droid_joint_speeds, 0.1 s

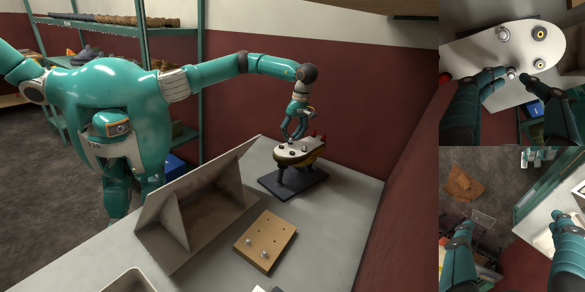R joints -4 147 35 84 -36 101 114, 365 -306 468, 0 0 -100, 0 100 0, 126, tips 0 -75 146, 12 74 147, -12 74 147. L joints 105 145 -103 96 -79 91 -102, 117 682 208, 0 0 -100, 30 -95 0, 23, tips 0 21 145, 12 -18 146, -12 -19 147. Torso joints 477. Base. Camera 850 334 600, -86 8 -51, 7 100 4

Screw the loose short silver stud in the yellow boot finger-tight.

[-0.11, 0.03, 0.00, 0.00, 0.01, -0.05, -0.03, 0.00, 0.000, 0.000, 0.000, 0.000, 0.000, 0.000, 0.000, 0.000, 0.000, 0.01, -0.07, -0.06, -0.05, -0.02, -0.01, 2.18, 0.79, 0.000, 0.000, 0.000, 0.000, 0.000, 0.000, 0.000, 0.000, 0.000, 0.013, 0.000, 0.000, 0.00]
